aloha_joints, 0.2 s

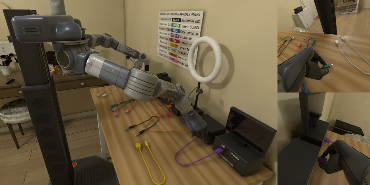R joints 43 77 -112 70 -140 73 -37, 605 -379 47, 38 1 -93, 3 -100 0, 5, tips 14 33 124, 16 60 125, 7 45 63, -10 43 56, -22 42 51. L joints 44 81 -112 62 121 -97 -109, 397 292 68, -26 22 -94, 64 77 0, 0, tips 16 -36 124, 16 -58 125, 6 -45 62, -10 -42 56, -22 -42 51. Torso joints 578. Base. Camera 131 -900 567, 27 87 -43, 96 -29 0
[0.776, 1.419, -1.963, 1.085, 2.103, -1.695, -1.894, 0.00, 0.016, -0.036, 0.124, 0.016, -0.058, 0.125, 0.006, -0.045, 0.062, -0.010, -0.042, 0.056, -0.022, -0.042, 0.051, 0.750, 1.349, -1.962, 1.220, -2.440, 1.273, -0.642, 0.05, 0.014, 0.033, 0.124, 0.016, 0.060, 0.125, 0.007, 0.045, 0.063, -0.010, 0.043, 0.056, -0.022, 0.042, 0.051, 0.578, 0.000, 0.000, 0.000]

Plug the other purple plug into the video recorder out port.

[0.773, 1.418, -1.963, 1.080, 2.103, -1.697, -1.895, 0.00, 0.019, -0.058, 0.115, 0.020, -0.037, 0.116, 0.006, -0.045, 0.062, -0.010, -0.043, 0.056, -0.021, -0.042, 0.052, 0.734, 1.345, -1.958, 1.194, -2.438, 1.264, -0.648, 0.00, 0.022, 0.071, 0.105, 0.024, 0.024, 0.104, 0.007, 0.045, 0.063, -0.010, 0.042, 0.056, -0.021, 0.041, 0.052, 0.578, 0.000, 0.000, 0.000]
